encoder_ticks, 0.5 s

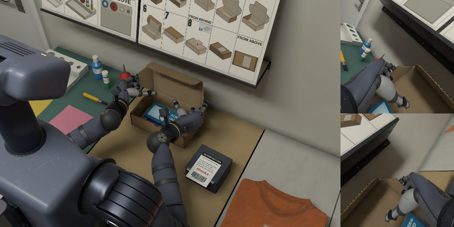R joints 12 12 -39 101 128 56 -29, 606 -90 157, 87 45 -21, 45 -89 0, 68, tips 15 -12 123, 15 100 126, 6 43 74, -10 40 66, -21 39 59. L joints 6 7 -29 102 -53 -47 143, 607 104 158, 87 -45 -20, -46 -89 0, 67, tips 15 12 123, 16 -97 126, 7 -43 75, -10 -40 66, -21 -39 60. Torso joints 749. Base. Camera -190 -482 1135, 56 34 -76, 50 -87 -2
2183,2187,1605,3200,3504,2685,1714,68,15,-12,123,15,100,126,6,43,74,-10,40,66,-21,39,59,2121,2124,1718,3213,1449,1511,3673,67,15,12,123,16,-97,126,7,-43,75,-10,-40,66,-21,-39,60,749,0,0,2048

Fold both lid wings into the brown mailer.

2172,2186,1592,3211,3496,2681,1714,69,15,-12,123,15,104,124,6,43,74,-10,40,66,-21,40,59,2105,2120,1707,3225,1438,1516,3672,71,15,12,123,15,-105,124,7,-43,74,-10,-40,66,-21,-39,60,748,0,0,2048
